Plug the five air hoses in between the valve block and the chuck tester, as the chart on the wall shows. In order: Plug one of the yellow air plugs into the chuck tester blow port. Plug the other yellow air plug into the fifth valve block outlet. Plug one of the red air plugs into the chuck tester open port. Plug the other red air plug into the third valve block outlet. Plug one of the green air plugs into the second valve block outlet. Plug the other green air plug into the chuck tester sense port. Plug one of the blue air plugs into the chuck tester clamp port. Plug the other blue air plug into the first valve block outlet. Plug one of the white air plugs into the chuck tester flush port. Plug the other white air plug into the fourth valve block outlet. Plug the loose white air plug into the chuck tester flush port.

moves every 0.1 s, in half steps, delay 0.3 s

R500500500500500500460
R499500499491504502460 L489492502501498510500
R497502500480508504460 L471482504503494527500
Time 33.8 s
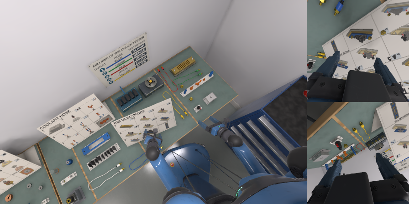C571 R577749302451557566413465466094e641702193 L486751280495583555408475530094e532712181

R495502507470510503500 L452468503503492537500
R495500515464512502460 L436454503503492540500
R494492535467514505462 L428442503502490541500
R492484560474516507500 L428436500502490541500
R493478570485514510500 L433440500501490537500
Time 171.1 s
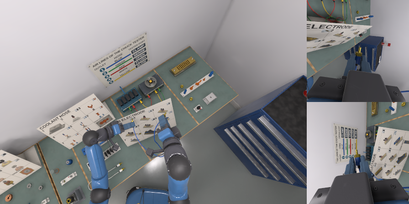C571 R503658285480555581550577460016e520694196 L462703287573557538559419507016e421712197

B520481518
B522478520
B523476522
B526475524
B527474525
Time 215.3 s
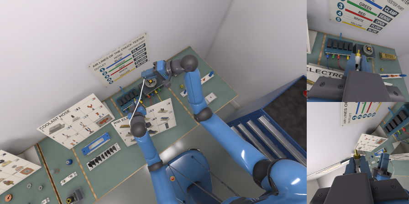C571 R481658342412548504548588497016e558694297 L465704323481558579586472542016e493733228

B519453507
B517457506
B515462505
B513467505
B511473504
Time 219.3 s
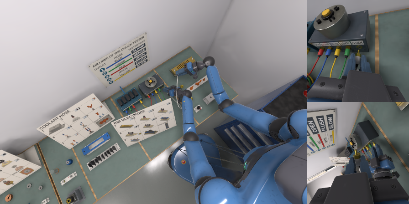C571 R532736386418557498557582495016e612737322 L510779375435559547575541552016e548738267

hold
L498500503
L496500507
L493498510
L493498510
L495498508
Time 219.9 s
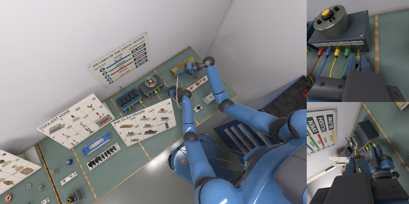C571 R532736386418557498557582495016e612737322 L510779375435559547575541552016e548738267

L495500508
hold
hold
hold
L495500508
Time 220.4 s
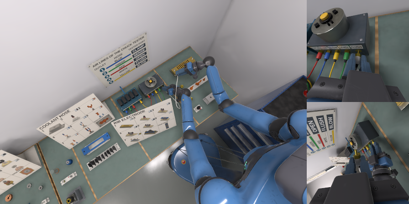C571 R532736385418557498557582495016e612737322 L508779378435559547575541553016e548735270

L491500513
L487500516
L487500516
L486500517
L485500519
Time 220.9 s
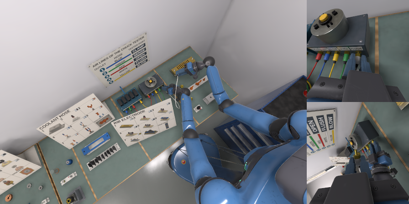C571 R532736385418557498557582495016e612737322 L508779379434559547575541553016e547734272

hold
L491498513
hold
hold
hold
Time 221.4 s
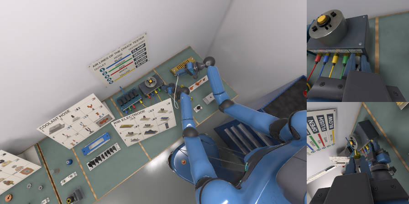C571 R532736385418557499557582495016e612737322 L507779380435560546575541552016e547732274

L496498507
L499498502
L501498498
L502498497
L502498497
hold
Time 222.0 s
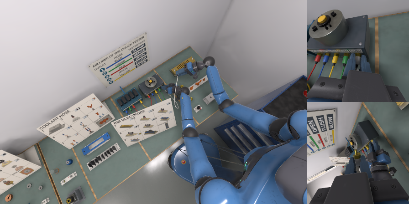C571 R532736386418557498557582495016e612737322 L507779380435560547575541552016e547733273

hold
hold
L501498498
L500498500500500500511
hold
hold
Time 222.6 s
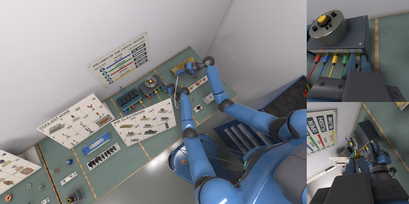C571 R532736386418557498557582495016e612737322 L507779380435559548575541552016e547733272

hold
hold
hold
R502496501508496498500 L526490481
R505492503514492497500 L556482462502502501500
R508478505514490497500 L576488445509504501500
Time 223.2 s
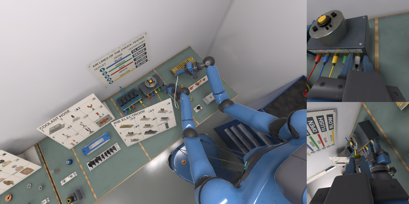C571 R532736385418557498557582495016e612737322 L507779380435559548575541552027e547733273

R510466507512488500500 L587496432516506501500
R507466504509488501500 L587500425524510504500
R502472501507490500500 L581492423530512505500
R494476498507492500500 L567460429530510505500
R490482493507492500500 L554426439527506503500
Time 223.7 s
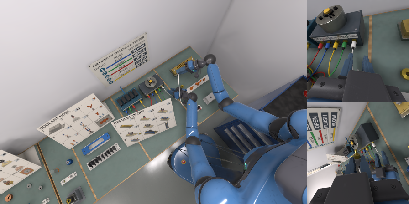C571 R533732387419558498558581508016e612735324 L523776369436556553576537552027e552744258

R484478495511496502500 L540408445518502502500
R482484484510494499500 L521386461513498501500
R478490479511494498500 L502380471507496500500
R474496481511494498500 L490382475502494501500
R471500479511494498500 L478388471499492502500
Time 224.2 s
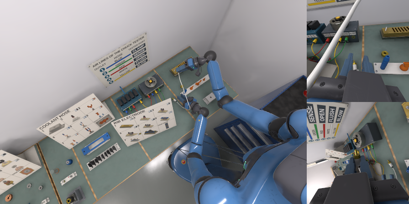C571 R531726386419559496557580518016e610732327 L539762352439540569580528554027e555754235

R473498475514494497500 L468392465497490501500
R475498472514496497500 L456400455493486500500
R479500474514496497500 L444414442490484501500
R482500476515496495500 L430436431487484501500
R486502477513498494500 L419460423484484499500
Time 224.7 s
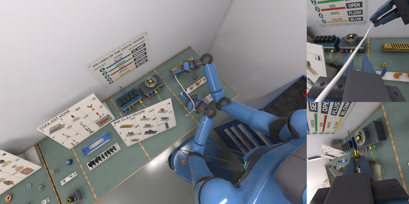C571 R525725380421561498557576531016e606733324 L536731343436539566576527559027e556752240

R490504479512498496500 L413484417484484499500
R492504483512498496500 L413504413484484499500
R495504485512498496500 L415518411483484501500
R499502487512498496500 L418526413484484502500
R499502490510498495500 L420532415486484500500
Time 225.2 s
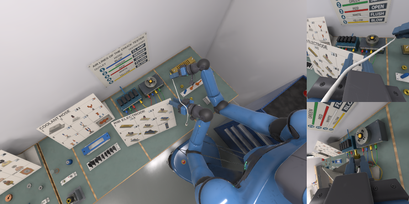C571 R520725373423564503559569542016e603735319 L516716323428547550568535565027e552751244

R500502493510498495500 L420538415486484500500
R500504496510498495500 L418542416486486500500
R502504497509498497500 L422546418487486499500
R503502499512496496500 L425548418488486500500
R501500498512494496500 L425550421487486501500
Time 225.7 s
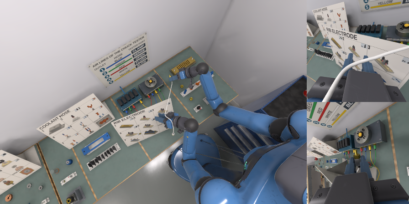C571 R519726369426566508561562550016e602737316 L493724299421553531558546567027e545755231

R501500498508496498500 L429550425486486500500
L435548432486486500500
R501500503501500498500 L448538445487486501500
L463528457489486502500
R500498500 L481514478493490503500
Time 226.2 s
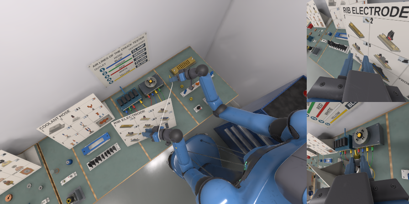C571 R519726368427568512560555558016e602738314 L472737277419557513549555568027e546757215

hold
L500500500
hold
hold
hold
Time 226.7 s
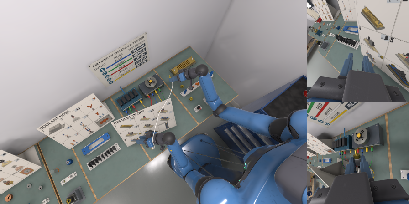C571 R519726369428568512561554558016e601737314 L464744267417556500542561567027e547757212

hold
hold
hold
hold
hold
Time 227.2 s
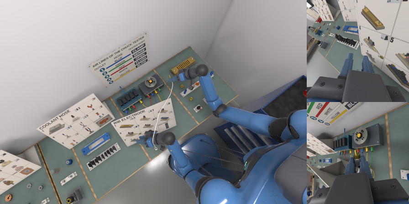C571 R519726369428568512561554558016e601737314 L463744267417556500542561567027e547757212

hold
hold
hold
hold
hold
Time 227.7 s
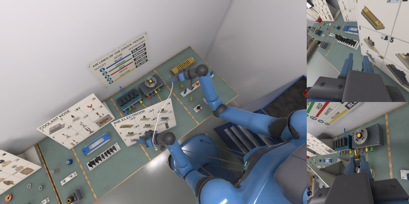C571 R519726369428568512561554558016e601737314 L463744267417556500542561567027e547757212

hold
hold
hold
hold
hold
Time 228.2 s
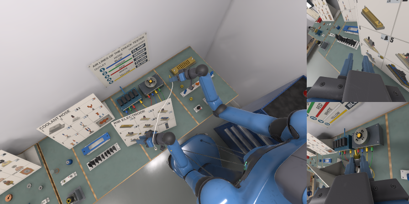C571 R519726369428568512561554558016e601737314 L463744267417556500542561567027e547757212

hold
hold
R501468498
R501434498 L503500499
R501406491501496503500 L509504501
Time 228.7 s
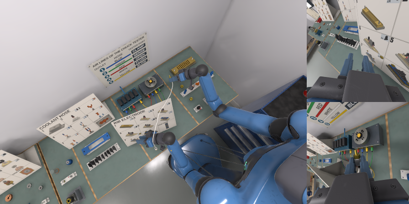C571 R519726369428568512561554558016e601737314 L463744267417556500542561567027e547757212

R500392478502490508500 L516508501499502497500
R500388464504484512500 L526514500
R501390451505478515500 L536518500498500499500
R504390443505476518500 L539520502498500499500
R503392440505476518500 L538522503499502497500
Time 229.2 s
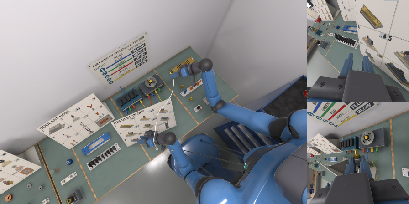C571 R519707366425566510557555561016e596730321 L465745267418557501543561567027e548757211

R504394436506474520500 L537522505499502497500
R503394433507474522500 L536522507
R505394434507474522500 L536522507498500499500
R506396432507474522500 L535522508
R509396432507476522500 L536522511499500497500
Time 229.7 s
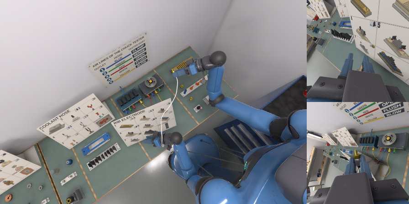C571 R520677350415552496533559574016e591719328 L476751268418558501544561566027e551757204

R511396431509478523500 L534522510
R513398432510478521500 L532522513
R514398430510480521500 L531522515500500500500
R514396430512480522500 L530520517502500501500
R514398430512480522500 L530520517502500501500
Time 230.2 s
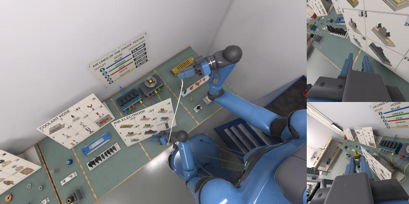C571 R523648332409535479503556583016e585706334 L486757271419559500544561565027e551756201

R516400432513482520500 L527518517502500501500
R516400434514484519500 L524518518502500501500
R516400434516484520500 L521518519502500501500
R518402435515484521500 L520516520502500501500
R516414442516482520500 L517514518502500501500
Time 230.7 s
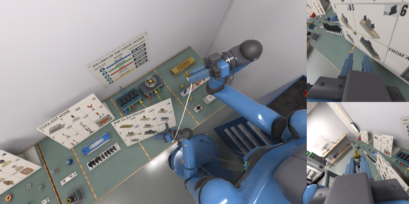C571 R527620313408520465477544587016e578688336 L494763276418558500543561566027e549757201

R514430452516482520500 L513510513
R510450466516478523500 L509506508
R508466477515474524500 L504504505500500500500
R505482489508484517500
L502500501
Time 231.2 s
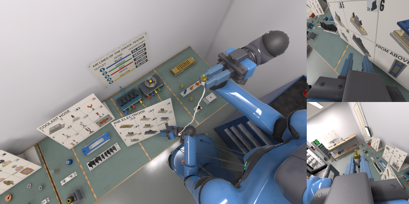C571 R532595296412510453456524586016e572668334 L499767281417556501542561567027e548757204

hold
hold
hold
hold
hold
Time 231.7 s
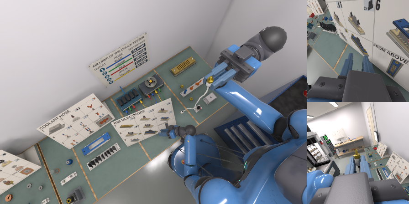C571 R533591293418503443444512582016e573668335 L499767281417556501542561567027e548757204

hold
hold
R501498498
hold
hold
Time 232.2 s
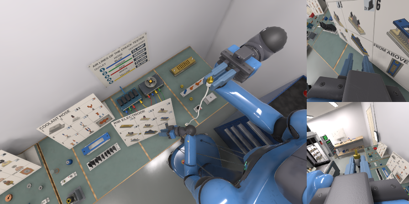C571 R533591293418503443444513582016e573668335 L499767281417556501542561567027e548757204

hold
hold
hold
hold
hold
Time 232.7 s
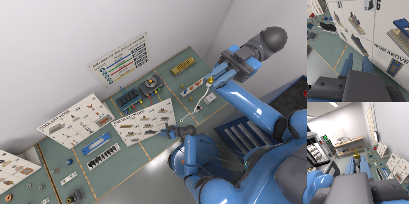C571 R533590293418503443444513582016e573668335 L499767281417556501542561567027e548757204

hold
hold
hold
hold
hold
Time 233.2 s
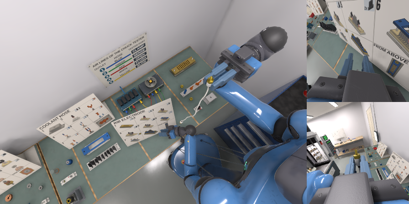C571 R533590293418503443444513582016e573668335 L499767281417556501542561567027e548757204

hold
hold
hold
hold
hold
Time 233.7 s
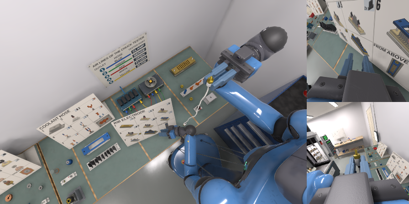C571 R533590293418503443444513582016e573668335 L499767281417556501542561567027e548757204

hold
hold
hold
hold
hold
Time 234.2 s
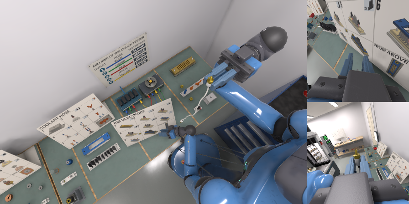C571 R533590293418503443444513582016e573668335 L499767281417556501542561567027e548757204

hold
hold
hold
hold
hold
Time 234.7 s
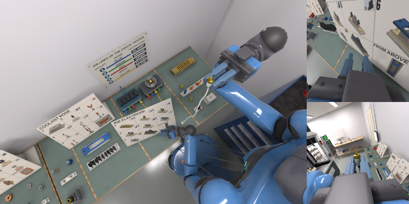C571 R533590293418503443444513582016e573668335 L499767281417556501542561567027e548757204

hold
hold
hold
hold
hold
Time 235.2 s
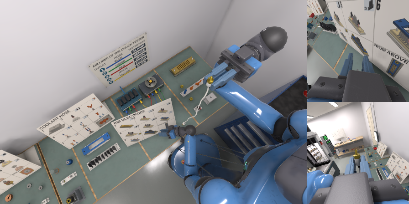C571 R533590293418503443444513582016e573668335 L499767281417556501542561567027e548757204

hold
hold
R512512510
R525524521499502497500
R532528528498504496500
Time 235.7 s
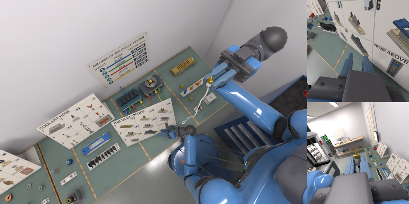C571 R533590293418503443444513582016e573668335 L499767281417556501542561567027e548757204

R534532529498504496500
R534540532497504493500
R533544533495506492500
R533552533495510492500
R532560535494510491500 L497498498
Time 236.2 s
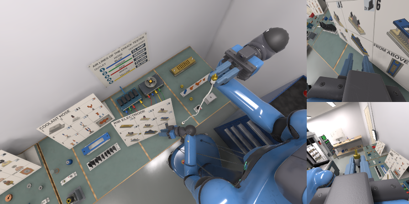C571 R539597299416504445446515583016e580673341 L499767281417556501542561567027e548757204

R528568535495510490500 L483486489500498500500
R520576535493512488500 L464472479
R513584535493514486500 L443458470
R507590533493514486500 L429450466501500498500
R498592537493516486500 L419446467
